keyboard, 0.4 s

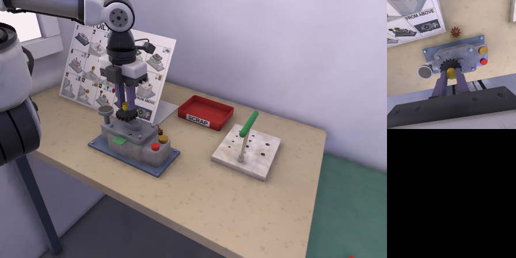R -153 362 608, 0 100 0, 89 0 -46, 21. Base. Camera 517, 4 58 81, 100 -7 0

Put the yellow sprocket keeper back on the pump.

> f2 x21
